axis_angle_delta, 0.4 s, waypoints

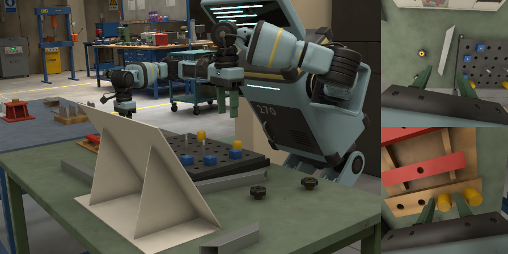R 514 -462 44, 0 1 -100, 1 -100 -1, 46. L 551 256 222, 0 0 -100, -19 -98 0, 60. Base. Camera 1330 1235 465, -54 -81 -22, -82 56 -5

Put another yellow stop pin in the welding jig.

right position: 0.0 0.0 -0.1; rotation: -0.67 -0.14 -0.73 0.5; gripper: 0.6
left position: 0.1 0.0 0.0; rotation: 0.49 -0.48 0.73 0.5
base: 0.0 0.0 0.0
